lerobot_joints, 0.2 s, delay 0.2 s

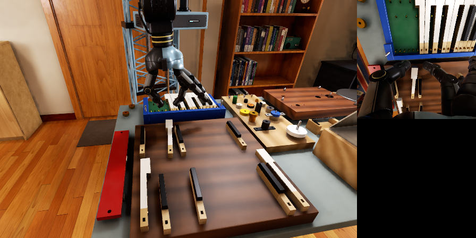R joints 26 43 8 117 -3 21 -88, 600 -174 68, 1 7 -100, 33 94 7, 29, tips 0 -27 175, 30 123 157, 0 25 178, -30 122 160. Torso joints 580. Camera 1136 -387 337, -78 37 -51, 42 91 1
{"j1.pos": 26.4, "j2.pos": 42.9, "j3.pos": 7.8, "j4.pos": 117.1, "j5.pos": -3.1, "j6.pos": 21.0, "j7.pos": -88.2, "grip.pos": 19, "thumb_x.pos": 0.0, "thumb_y.pos": -27.2, "thumb_z.pos": 175.4, "index_x.pos": 30.3, "index_y.pos": 123.4, "index_z.pos": 157.3, "middle_x.pos": 0.0, "middle_y.pos": 25.4, "middle_z.pos": 178.4, "ring_x.pos": -30.3, "ring_y.pos": 121.5, "ring_z.pos": 159.9, "t1.pos": 579.9}

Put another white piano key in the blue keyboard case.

{"j1.pos": 26.5, "j2.pos": 47.7, "j3.pos": 7.9, "j4.pos": 107.0, "j5.pos": -2.7, "j6.pos": 25.7, "j7.pos": -87.0, "grip.pos": 19, "thumb_x.pos": 0.0, "thumb_y.pos": -27.4, "thumb_z.pos": 175.3, "index_x.pos": 30.3, "index_y.pos": 123.9, "index_z.pos": 156.8, "middle_x.pos": 0.0, "middle_y.pos": 26.0, "middle_z.pos": 177.6, "ring_x.pos": -30.3, "ring_y.pos": 124.7, "ring_z.pos": 156.9, "t1.pos": 579.8}
